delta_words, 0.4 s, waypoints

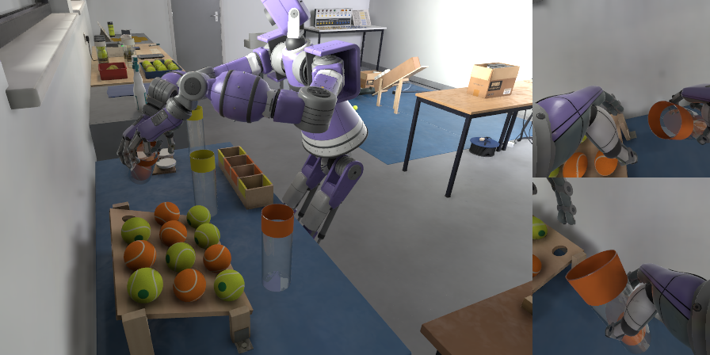R -378 480 1026, 8 99 -13, -85 0 -53, 67, tips 16 4 124, 24 87 125, 6 87 125, -10 43 56. L -297 395 893, -18 95 27, 84 0 55, 78, tips 15 0 124, 24 -93 126, 6 -93 126, -10 -40 66. Base. Camera 668, 0 46 89, 100 0 0

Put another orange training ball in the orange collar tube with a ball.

R up 1 tipaway 0 close 15t501528497i498486499m500488498r500500500 L right 31 down 34 near 61 tipnear 14 cw 1 tipright 9 open 1t500500500i500500500m500500500r500500500 B500500500
